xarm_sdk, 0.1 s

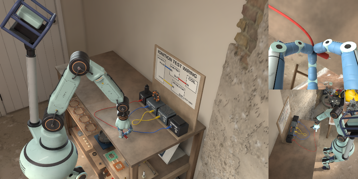R 323 -168 44, 0 0 -100, 16 -99 0, 3, tips 0 -8 131, 9 4 132, -9 3 132. Base. Camera -294 -1181 1258, 46 67 -59, 83 -56 1
arm.set_servo_cartesian([323.2, -168.3, 44.3, 180.0, -0.2, 9.4])
arm.set_gripper_position(18)
arm.move_thumb(0.0, -8.5, 131.3)
arm.move_index(9.1, 4.4, 132.0)
arm.move_middle(-9.4, 3.3, 131.9)
base.move(0.0, 0.0, 0.0)

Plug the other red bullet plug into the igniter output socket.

arm.set_servo_cartesian([336.4, -198.9, 54.3, 180.0, -0.2, 16.4])
arm.set_gripper_position(0)
arm.move_thumb(0.0, -7.2, 130.6)
arm.move_index(4.6, 2.3, 129.2)
arm.move_middle(-5.4, 2.7, 129.4)
base.move(0.0, -0.1, 0.0)
